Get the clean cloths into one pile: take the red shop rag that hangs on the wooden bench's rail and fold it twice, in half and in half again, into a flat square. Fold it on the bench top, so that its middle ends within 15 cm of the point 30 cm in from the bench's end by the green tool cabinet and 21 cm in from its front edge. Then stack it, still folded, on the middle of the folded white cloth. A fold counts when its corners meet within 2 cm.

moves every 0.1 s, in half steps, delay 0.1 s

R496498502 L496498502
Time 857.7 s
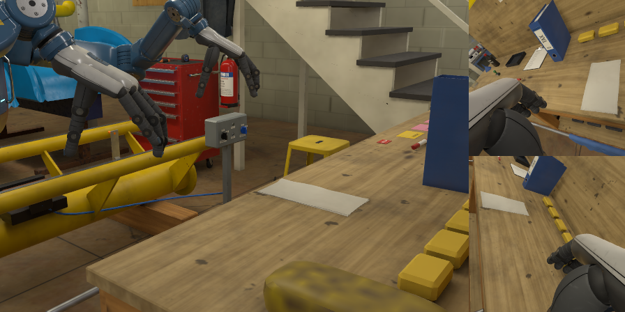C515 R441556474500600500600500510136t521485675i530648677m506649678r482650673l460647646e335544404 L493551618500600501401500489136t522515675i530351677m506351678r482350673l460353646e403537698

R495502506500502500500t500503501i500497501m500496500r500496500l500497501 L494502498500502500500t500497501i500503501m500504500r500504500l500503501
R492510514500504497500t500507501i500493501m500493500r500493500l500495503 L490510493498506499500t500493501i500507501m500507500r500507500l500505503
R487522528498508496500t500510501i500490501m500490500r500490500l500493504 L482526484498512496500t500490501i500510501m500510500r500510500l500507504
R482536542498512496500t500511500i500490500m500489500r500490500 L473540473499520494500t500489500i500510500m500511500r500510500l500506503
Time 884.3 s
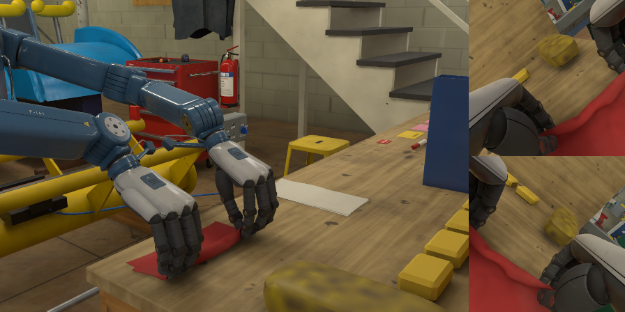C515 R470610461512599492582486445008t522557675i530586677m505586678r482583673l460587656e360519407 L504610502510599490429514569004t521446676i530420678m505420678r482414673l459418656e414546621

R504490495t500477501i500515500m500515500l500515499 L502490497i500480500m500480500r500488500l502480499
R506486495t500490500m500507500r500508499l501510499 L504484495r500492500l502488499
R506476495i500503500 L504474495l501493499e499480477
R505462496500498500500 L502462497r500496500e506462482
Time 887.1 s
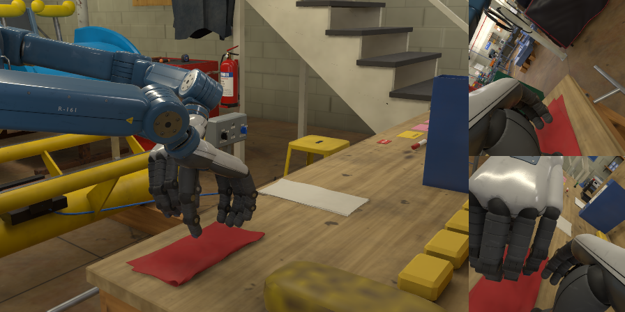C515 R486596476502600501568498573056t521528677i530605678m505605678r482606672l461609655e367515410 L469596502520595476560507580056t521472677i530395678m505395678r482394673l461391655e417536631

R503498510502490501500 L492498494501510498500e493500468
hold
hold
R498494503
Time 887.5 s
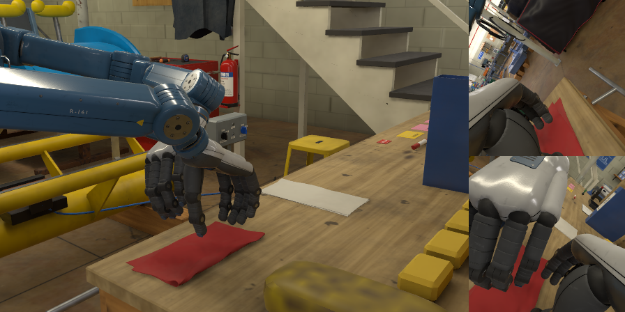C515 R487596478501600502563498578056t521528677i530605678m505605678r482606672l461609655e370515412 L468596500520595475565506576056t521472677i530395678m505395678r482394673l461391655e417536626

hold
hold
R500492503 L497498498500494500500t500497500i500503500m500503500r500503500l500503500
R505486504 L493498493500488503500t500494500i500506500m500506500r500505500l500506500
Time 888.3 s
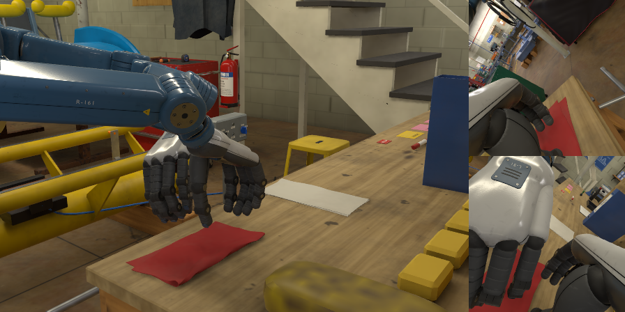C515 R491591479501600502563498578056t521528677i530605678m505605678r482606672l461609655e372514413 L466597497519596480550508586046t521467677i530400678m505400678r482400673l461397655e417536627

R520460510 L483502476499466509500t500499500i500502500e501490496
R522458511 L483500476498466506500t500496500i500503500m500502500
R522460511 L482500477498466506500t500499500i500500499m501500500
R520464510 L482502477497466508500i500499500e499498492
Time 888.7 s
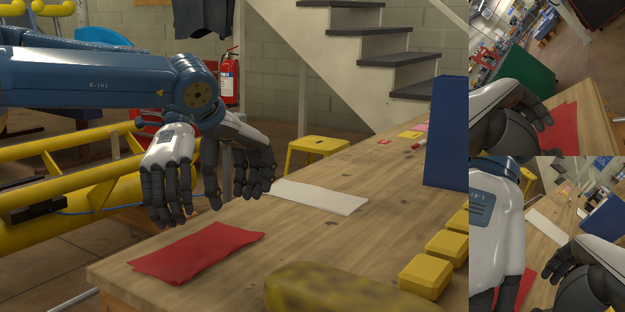C515 R496583481501600502563498578056t521528677i530605678m505605678r482606672l461609655e376512416 L463598491518597485525510596040t521464676i530403678m505402678r482401673l461398655e418532627

R516468509 L483504476499466509500t500502500e496512482
R513472507 L481504474499468509500e495516476
R506480505498500499500 L481506472499468509500e493522473
R502488504 L481508472500466507500e490526473
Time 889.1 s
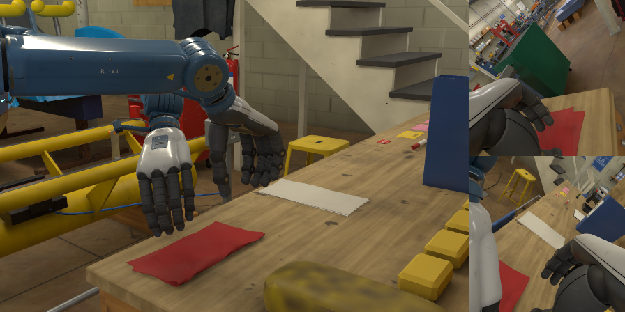C515 R500577482501600502563498578056t521528677i530605678m505605678r482606672l461609655e380510418 L460600486513598489499511599042t521465676i530402678m506402678r482401673l461398655e417531625

R500494503 L479510470500466507500e488530469
R501494506 L479510470500466507500e489522465
R499492504 L481512472500466507500
R500492503 L481510472500466507500e486520461
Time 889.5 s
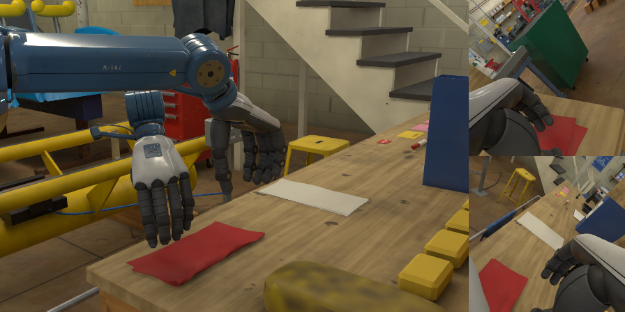C515 R500576483501600502563498578056t521528677i530605678m505605678r482606672l461609655e381509418 L457603479509599492472510596042t521465676i530402678m506402678r482401673l461398655e416535620

R500492503 L481508472501466506500e482534457
L483512473501468506500e480532456
R499494502 L484516478499474504500
R499494502 L488516486500482503500
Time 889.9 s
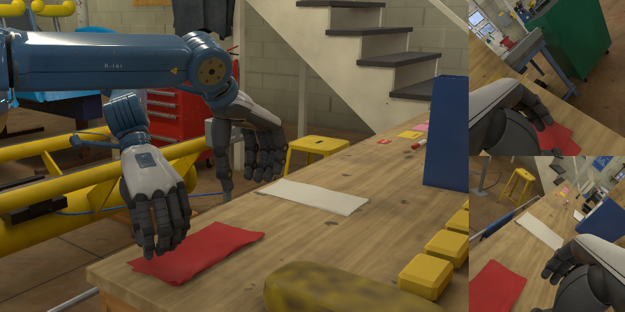C515 R501575483501600501563498578056t521528677i530605678m505605678r482606672l461609655e381509419 L454606473504600494449507586043t521465676i530402678m506402678r482401673l461398655e413540613

L492514494
R498496503 L496510499501496498500
hold
hold
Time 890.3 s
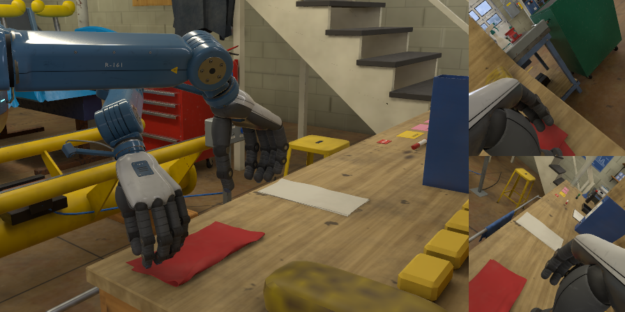C515 R501575483501600501563498578056t521528677i530605678m505605678r482606672l461609655e381509419 L453609471504600495443506582043t521465676i530402678m506402678r482401673l461398655e412542609

hold
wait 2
R496496502 L499498502
hold
hold
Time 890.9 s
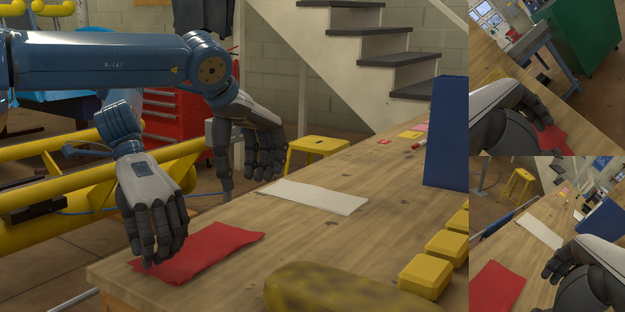C515 R501575483501600501563498578056t521528677i530605678m505605678r482606672l461609655e381509419 L453609471504600495443507582043t521465676i530402678m506402678r482401673l461398655e411542609

hold
L498502506
L501510508
L503514510
L503516510
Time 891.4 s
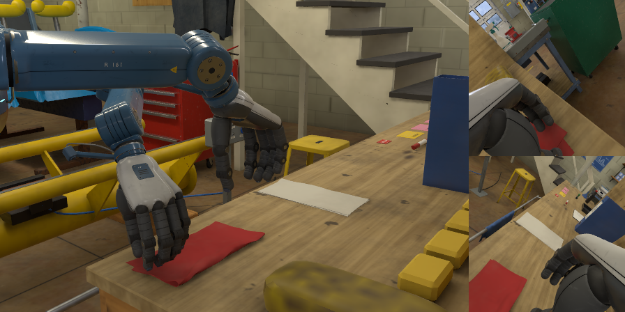C515 R501575483502600501563498578056t521528677i530605678m505605678r482606672l461609655e381509419 L453611472504600495443507582043t521465676i530402678m506402678r482401673l461398655e411543609

L500512507
L499514504
Lt499501501
Lt499502501i500501500r500501500l500501500
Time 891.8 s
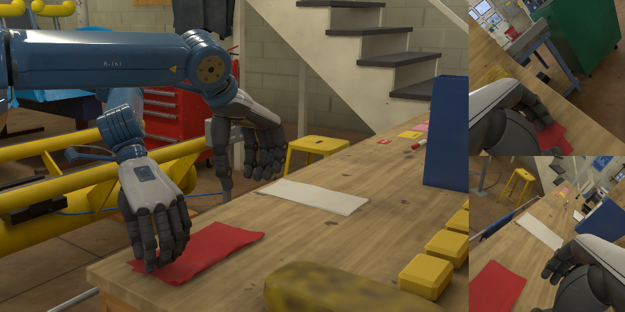C515 R501574483502600501563498578056t521528677i530605678m505605678r482606672l461609655e381509419 L453612473504600495443506582041t522464676i530402678m506402678r482401673l461398655e411544610

Lt499498500i500503499r500505500l500505500
Lt500494499i500505499m500502500r500506500l500506500
Lt500495499i500503499
L500508503t499502501i500498501m499500501r500496500l500496500
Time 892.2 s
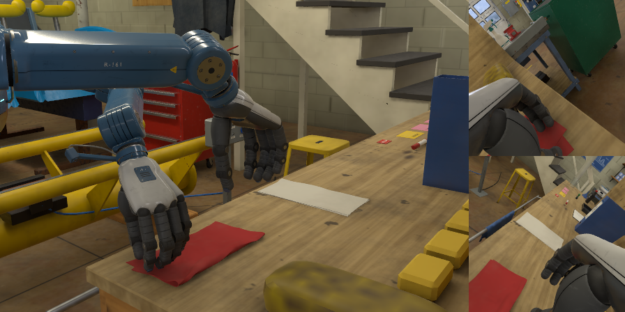C515 R501575483502600501563498578056t521528677i530605678m505605678r482606672l461609655e381509419 L453612473503600496443505582037t522463676i530405677m506402678r482406673l461403655e411544609

L500502503i500496501m499499500
L499500502t498505502
L498500503t498505501
hold
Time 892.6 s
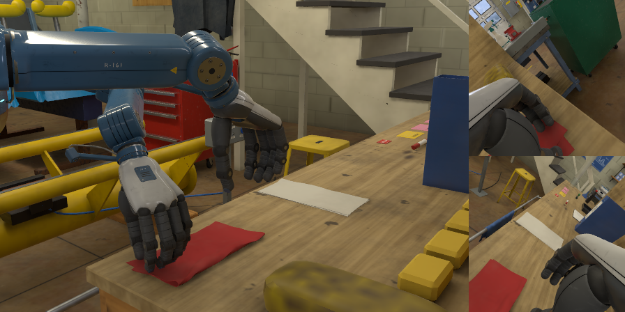C515 R501575483501600501563498578056t521528677i530605678m505605678r482606672l461609655e381509419 L454612473504600495443506582040t522463677i530402678m505402678r482401673l461398655e411544609

Lt498505501
L498500503
hold
L496498502500500500500t499503500
L496498502
hold
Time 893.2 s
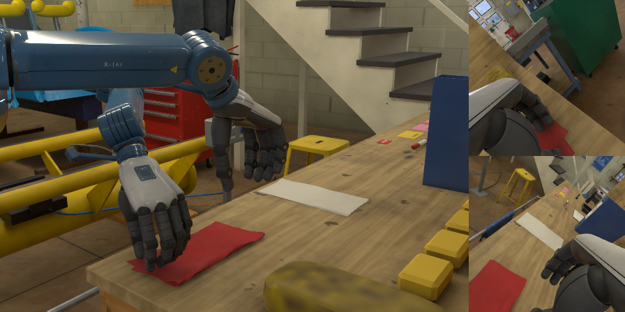C515 R501575483502600501563498578056t521528677i530605678m505605678r482606672l461609655e381509419 L454612473504600495443506582043t521467677i530402678m505402678r482401673l461398655e411544610

hold
L498498503t501500500
Lt501497500i500502500m500501500r500502500l500502500
L496500505498500499500t501493500i500505500m500504500r500505500l500505500
L494504505i500505500r500505500l500505500
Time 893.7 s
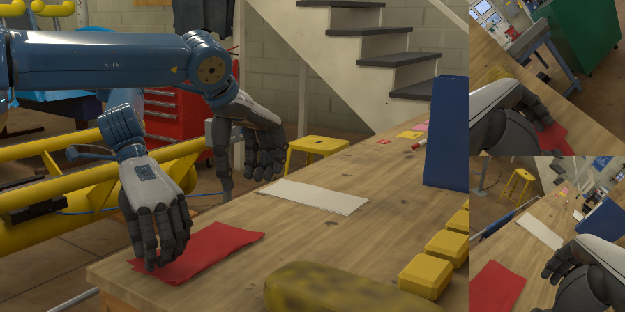C515 R501575483502600501563498578056t521528677i530605678m505605678r482606672l461609655e381509419 L454612473504600495443506582042t521466677i530403678m505403678r482402673l460399655e411544610

L494504508498502499500t500494500i500505500m500504500r500505500l500505500
L494502508t501496499i500502499m500501500r500505500l500505500
L495502506496500499500t501488497i500506498m500503499r500506500l501506500
L496502505t502481495i500510498m501505499
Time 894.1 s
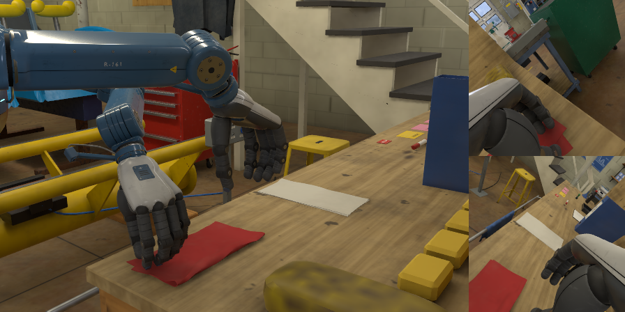C515 R501575483502600501563498578056t521528677i530605678m505605678r482606672l461609655e381509419 L453612474504600494444507583030t521459676i530409678m505407678r482409673l460406655e412545612

L498502503498500499500t500501501i500500501m500502501r500498500l500498500
Lt500502501i500498501m500500501r500500499l499500500
Lt499512503i500494501r500497500l500497500
Lt499510502
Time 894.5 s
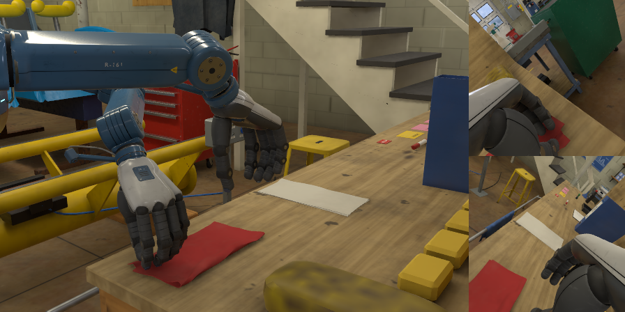C515 R501575483501600501563498578056t521528677i530605678m505605678r482606672l461609655e381509419 L453612474505600493444508582019t522451675i530411678m506409678r482410672l460407655e412546613

L498498503t499511502
Lt499510502
Lt499509502
hold
hold
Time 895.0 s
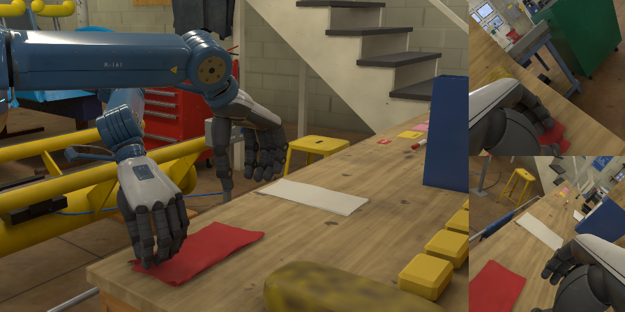C515 R501575483502600501563498578056t521528677i530605678m505605678r482606672l461609655e381509419 L453612474505600493444508582028t521458676i530409678m506409678r482409673l461406655e412545613

hold
L498504503502500501500
L499504502505500504500
Lt500505501
hold
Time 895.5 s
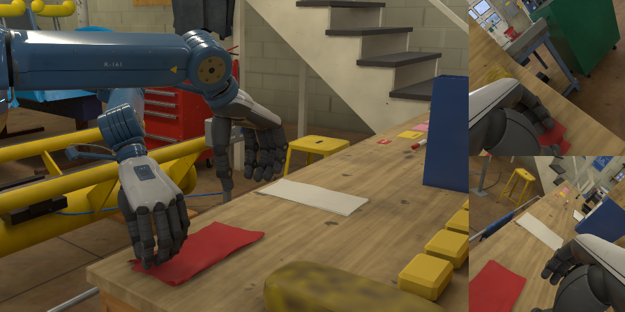C515 R501575483502600501563498578056t521528677i530605678m505605678r482606672l461609655e381509419 L453612474503600495444505583029t521459677i530409678m506409678r482409673l461406655e412545611

hold
L495504506t500500501m500502500r500502500l500501500
L494504508t500495500i500504500m500505500r500505500l500505500
L493504510498500499500t500495500m500505500r500505500
L493504510497500498500t500495500i500504500m500504500l500504500
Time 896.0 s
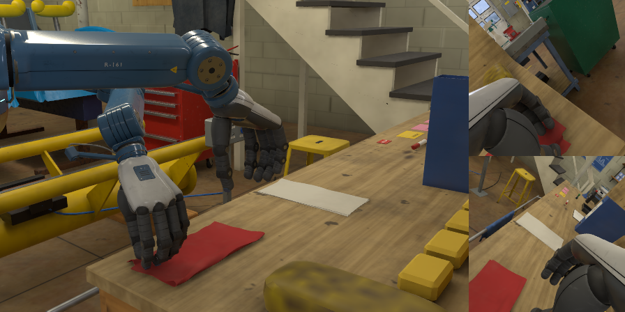C515 R501575483502600501563498578056t521528677i530605678m505605678r482606672l461609655e381509419 L452612474503600495444505583025t521457677i530410678m506411678r482411673l461407655e412544612

Lt500498499i500499500m500501500r500503500l500503500
Lt501490497i500504499m500503499r500505500l500505500
Lt502483495i500508498m500505498
L498502503t502483495i500509498
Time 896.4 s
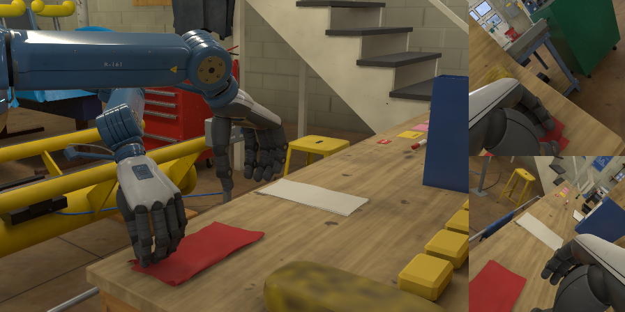C515 R501575483502600501563498578056t521528677i530605678m505605678r482606672l461609655e381509419 L452612475504600494444507582016t521451676i530413678m506415678r482416673l461413655e412545613

Lt501491497
Lt500499500i500501500r500502500l500502500
Lt499505502i500499500
Lt499507503i500498501m500499501
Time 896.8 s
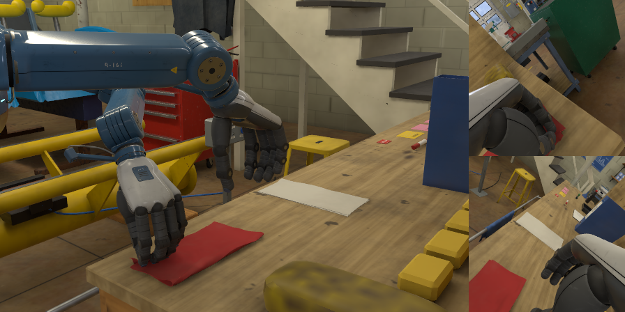C515 R501575483501600501563498578056t521528677i530605678m505605678r482606672l461609655e381509419 L452613475504600494444507582000t523437672i530420676m506419676r482419673l461416655e412546614

Lt499507503i500498501r500501500l500501500
Lt500506502i500497501
Lt500505502i500498501r500501500l500501500
Lr500501500l500501500
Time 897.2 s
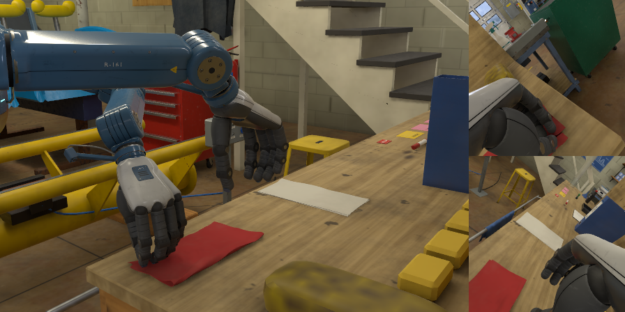C515 R501575483502600501563498578056t521528677i530605678m505605678r482606672l461609655e381509419 L452613475504600494444507582004t522443674i530418677m506418677r482420673l461418655e412546614

Lt500505502m500500501
Lr500501500l500501500
Lt499511501i499494500m501493499r501494499l500492501
Lm501493499r502494499l499488502
Lt499509501i499494500m500493499r502494499l499488502
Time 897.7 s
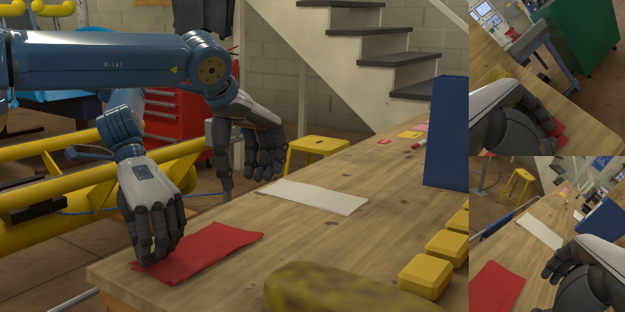C515 R501575483502600501563498578056t521528677i530605678m505605678r482606672l461609655e381509419 L452612475504600494444507582012t522448675i529414678m506415677r483419672l461415656e412545614

Li500494500m500492500r500493500l500488501
Li500493500m500492500r500492500l501489500
Li500493500m500491500r499492500l501490500
Li501491500m500490501r499491501l502491499
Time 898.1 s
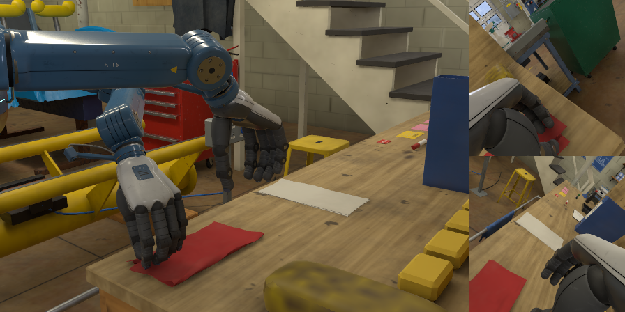C515 R501575483502600501563498578056t521528677i530605678m505605678r482606672l461609655e381509419 L452612475504600494444507582025t521451675i529406678m506405677r484409672l461399657e412545614

Li501491500m500490501r499490501l501491499
Li501490500m500490501r500490501l500492499
Li500490500m500492500r500491500l499493499
Lr500491500l499496499
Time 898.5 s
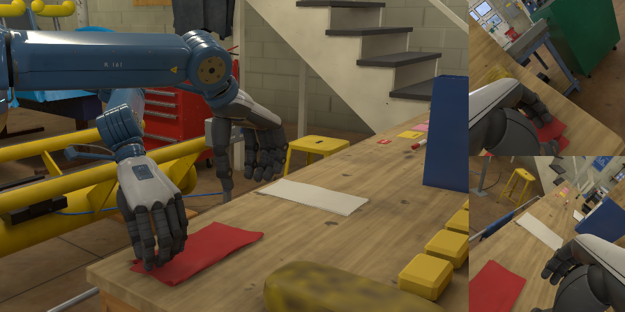C515 R501575483502600501563498578056t521528677i530605678m505605678r482606672l461609655e381509419 L452612475504600494444507582037t521451675i530394678m506392678r483398673l462388656e412545614

Lr499492500
hold
L499502502504500501500
L500504500511500505500r500499500
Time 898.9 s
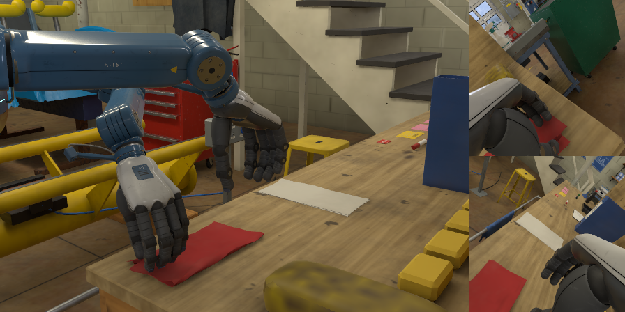C515 R501575483502600501563498578056t521528677i530605678m505605678r482606672l461609655e381509419 L452612475504600495444507582041t521451675i530389678m506389677r482389673l461385655e412545614

L498504499511500508500t499505501
Lt499506501
hold
Lt500500501
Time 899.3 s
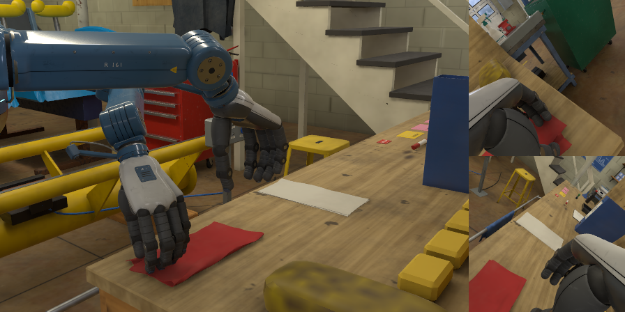C515 R501575483502600501563498578056t521528677i530605678m505605678r482606672l461609655e381509419 L452612475500600500444500583046t521456676i529389677m506389677r482388673l461385655e411543609

Lt500499500
Lt500498500i501507501m499507501r499509500l499513501
Lt501497499i501507501
Lt501496499i501507501m499508501r500509500l500511500
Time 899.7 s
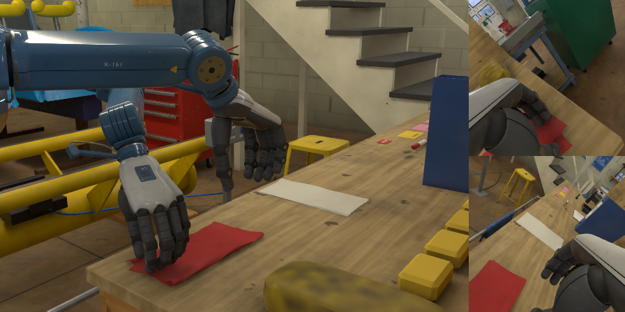C515 R501575483502600501563498578056t521528677i530605678m505605678r482606672l461609655e381509419 L452612475500600500444500583043t521455677i530391678m506392678r482393673l460392656e411543609

Lt500499500i500509500m500509500r501509500l501506499
Lt500501501i500509500m500509500
Li500509499
Lt500501500
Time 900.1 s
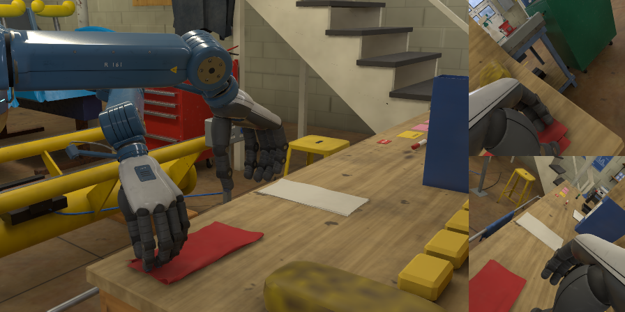C515 R501575483502600501563498578056t521528677i530605678m505605678r482606672l461609655e381509419 L452612475500600499444501583032t521454677i530400679m505402678r482403673l461401655e411543610

hold
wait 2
Lt501490500
L498504503t501487499
hold
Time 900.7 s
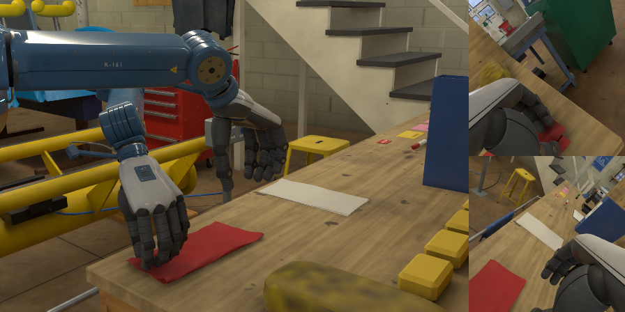C515 R501575483502600501563498578056t521528677i530605678m505605678r482606672l461609655e381509419 L452612475500600500444500583025t521450677i530404678m505404678r482404673l461401655e411543610

hold
hold
hold
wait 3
L498502503506500502500
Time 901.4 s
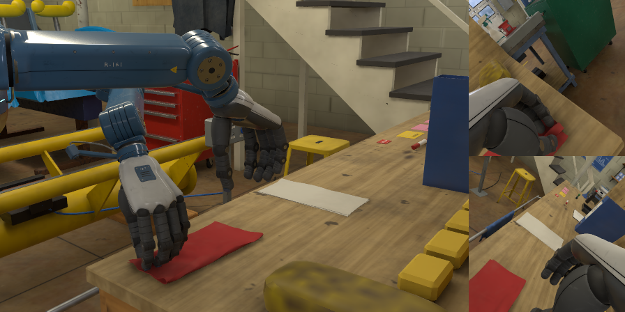C515 R501575483502600501563498578056t521528677i530605678m505605678r482606672l461609655e381509419 L452612475500600500444500583017t522442676i530404678m505404678r482404673l461401655e411543609

L497500500508500503500
L498498499508500506500
L497496500508500506500
L497494500508500506500
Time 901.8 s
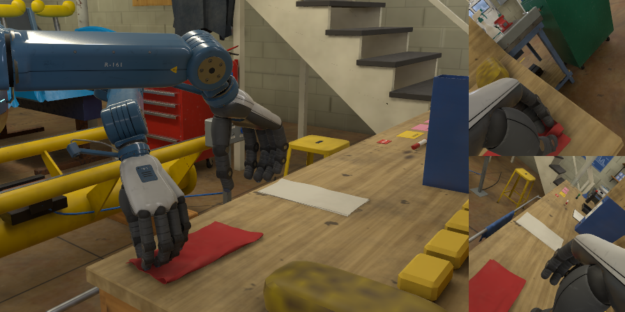C515 R501575483501600501563498578056t521528677i530605678m505605678r482606672l461609655e381509419 L452612475497600504444495583016t522442676i530404678m505405678r482404673l461401655e411542606

L498494499508500503500
hold
L499496502502500501500
L498496503
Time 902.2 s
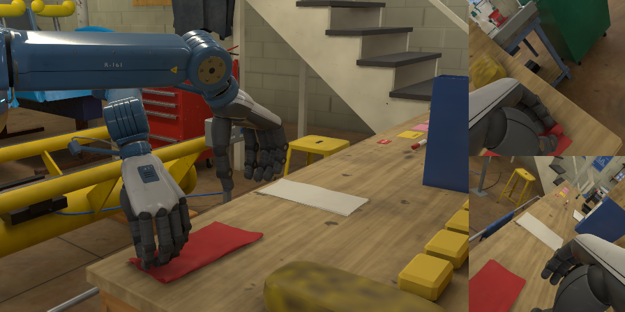C515 R501575483502600501563498578056t521528677i530605678m505605678r482606672l461609655e381509419 L452611475495600508444490582016t522442676i530405678m505404678r482404673l461401655e410540603

hold
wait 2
L498496503
L498492503
L499490502
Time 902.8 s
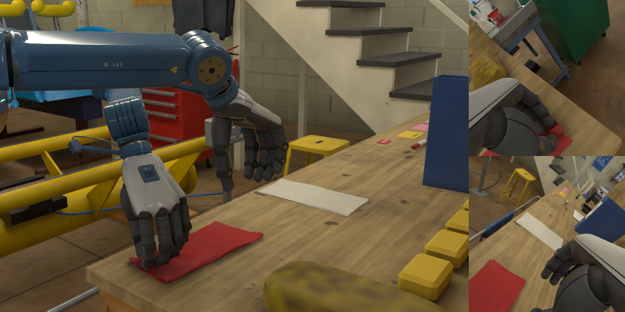C515 R501575483502600501563498578056t521528677i530605678m505605678r482606672l461609655e381509419 L452611475494599508444490582016t522442676i530405678m505404678r482404673l461401655e410540603

L497492500
hold
hold
L498496503
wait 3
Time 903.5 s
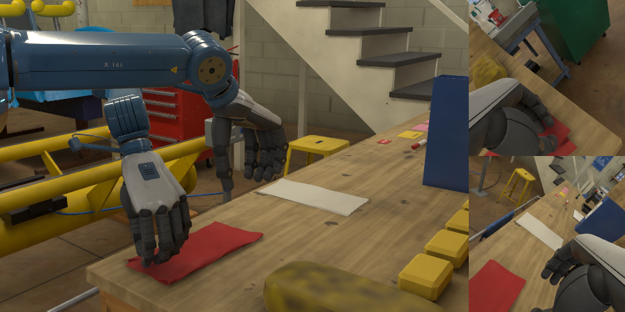C515 R501575483501600501563498578056t521528677i530605678m505605678r482606672l461609655e381509419 L452610475494599508444490582016t522442676i530405678m505404678r482404673l461401655e410540603

L497496500497496500500
L500492497493490500500
L500488493487484501500e500504503
L501488488483480503500
L502492484482478502500
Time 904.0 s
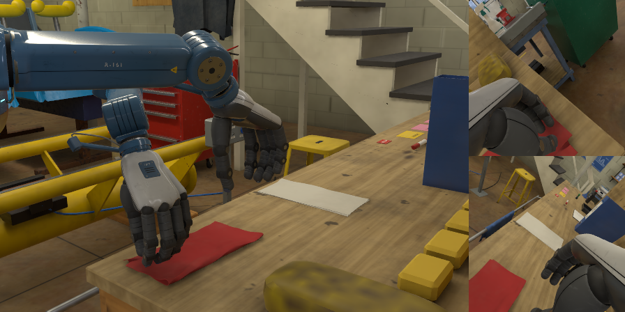C515 R501575483501600501563498578056t521528677i530605678m505605678r482606672l461609655e381509419 L453609473493600503439494579016t522442676i530405678m505404678r482404673l461401655e411540604

L501496478482478502500
L500498476480478503500
L502500477482478504500
L502500484486484502500
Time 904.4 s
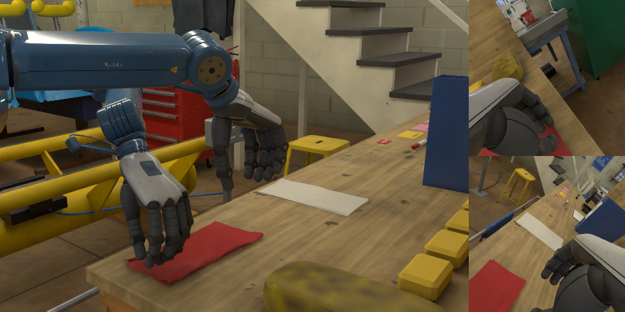C515 R501575483502600501563498578056t521528677i530605678m505605678r482606672l461609655e381509419 L454608468492599488426503567016t522442676i530405678m505404678r482404673l461401655e410544606

L500498490490490500500
L498498496494494498500
hold
hold
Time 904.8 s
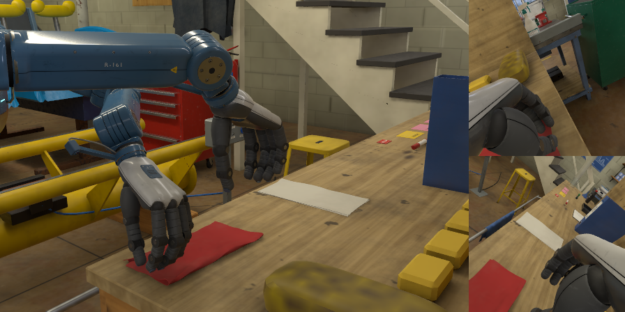C515 R501575483501600501563498578056t521528677i530605678m505605678r482606672l461609655e381509419 L454609464493598479420507560016t522442676i530405678m505404678r482404673l461401655e409548605

hold
Lt499512500i500506500m500507500r499507500l499509500
Lt499514500
Lt499515500i500506500m500508500r500508500l500508500
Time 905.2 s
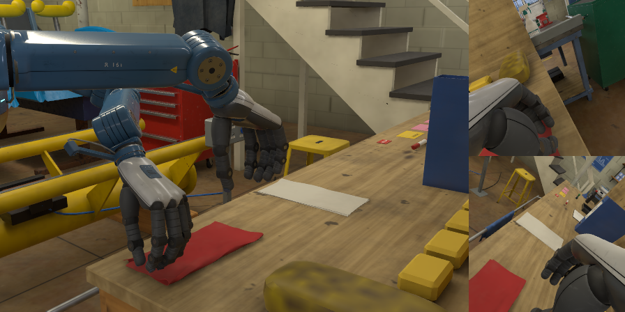C515 R501575483502600501563498578056t521528677i530605678m505605678r482606672l461609655e381509419 L454609464493598479420507560018t522447676i530407678m505408678r482407673l460406655e409548605

Lt498519501i500506500m500506499r501506500l501504500
Lt497521501i500506500
hold
Li500502500
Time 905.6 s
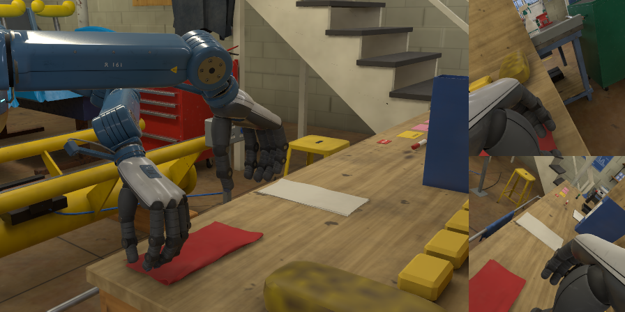C515 R501575483502600501563498578056t521528677i530605678m505605678r482606672l461609655e381509419 L454609464493598479420507560034t519471676i530415678m505415678r482415673l461412655e409548605

hold
hold
L493502500t500501500
L490508497
L491510499
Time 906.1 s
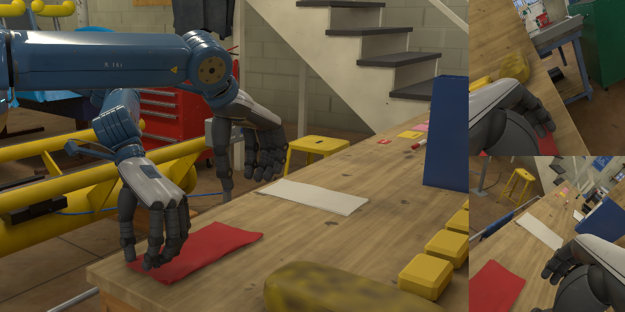C515 R501575483501600501563498578056t521528677i530605678m505605678r482606672l461609655e381509419 L454609464493598479420507560038t518475676i530416678m505415677r482415673l461412655e409548605

L494510501
L496508502
L496506502
L498502503
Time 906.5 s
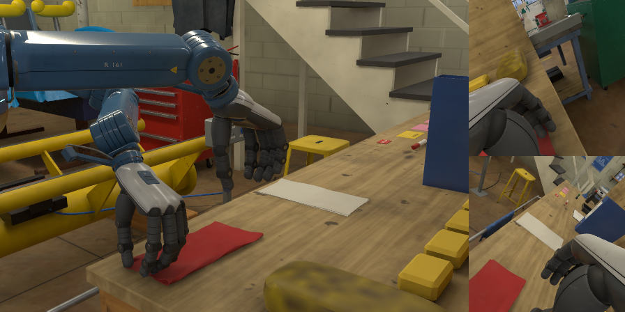C515 R501575483502600501563498578056t521528677i530605678m505605678r482606672l461609655e381509419 L453612464493598479420507560039t518476676i530416678m505415677r482415673l461412655e408549605

Lt501502500
L499502502t501504501
Lt501503501e498496489
Lt502501501
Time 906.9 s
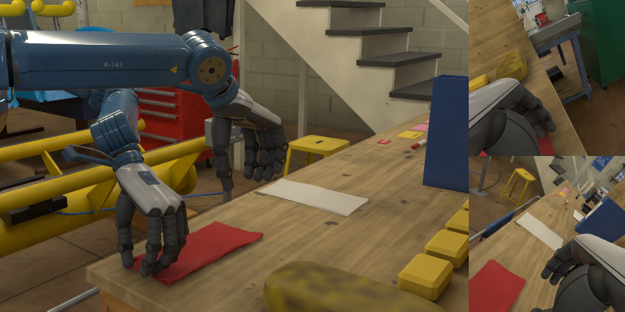C515 R501575483502600501563498578056t521528677i530605678m505605678r482606672l461609655e381509419 L453612464493598479420507560039t518476677i530416678m505415677r482415673l461412655e408549605

Lt502502501
Lt504486500
Lt504485500
hold
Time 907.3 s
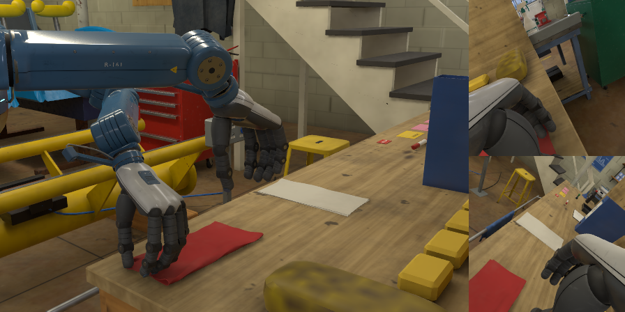C515 R501575483502600501563498578056t521528677i530605678m505605678r482606672l461609655e381509419 L453612464493598480420507560034t520472677i530416678m505415677r482415673l461412655e408548604

Lt502492500
Lt501493500
Lt501492500
hold
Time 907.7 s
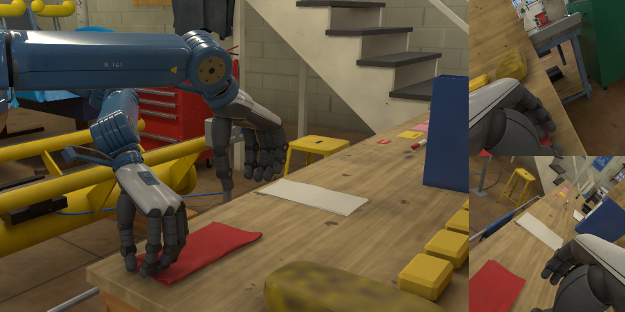C515 R501575483501600501563498578056t521528677i530605678m505605678r482606672l461609655e381509419 L453612464493598479420507560022t523459677i530416678m505416677r482415673l461412655e408548604

hold
hold
hold
L498500506497496498500
L499500509496492495500
